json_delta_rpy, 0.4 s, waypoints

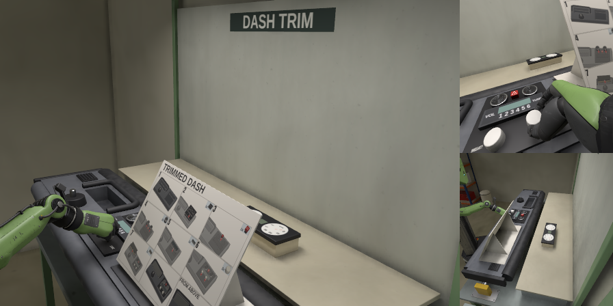R 484 -293 932, 56 37 -74, 54 -84 -1, 17, tips 14 24 124, 15 68 125, 6 45 62, -10 43 55. Base. Camera -326 -1192 1505, 83 49 -27, 51 -86 1

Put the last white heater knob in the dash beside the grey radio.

{"arm": {"position": {"x": -0.1, "y": -0.4, "z": -9.3}, "rotation": {"roll": -0.5, "pitch": 0.1, "yaw": 0.5}, "grip": 0.02, "thumb": {"thumb_x": 2.0, "thumb_y": 19.3, "thumb_z": -5.1}, "index": {"index_x": 2.3, "index_y": -18.0, "index_z": -5.3}, "ring": {"ring_x": 0.0, "ring_y": -0.8, "ring_z": 0.6}}, "base": {"forward": -0.1, "left": 0.0, "turn_left": 0.0}}
